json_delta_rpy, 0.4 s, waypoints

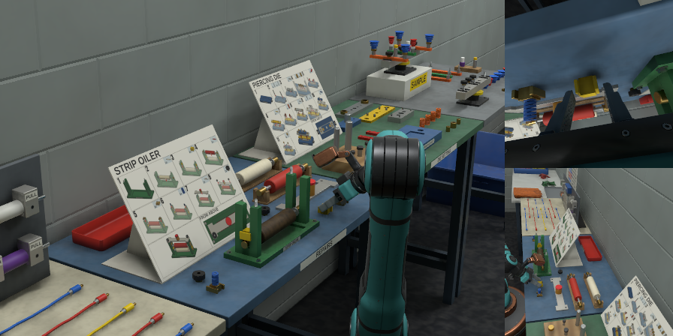R 267 -305 849, 72 -19 -67, 25 97 0, 43. Base. Camera -169 1783 1724, 28 -90 -34, -95 -30 0

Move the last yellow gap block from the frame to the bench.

{"arm": {"position": {"x": 16.6, "y": 49.2, "z": 135.5}, "rotation": {"roll": 0.0, "pitch": 0.0, "yaw": -0.1}}}
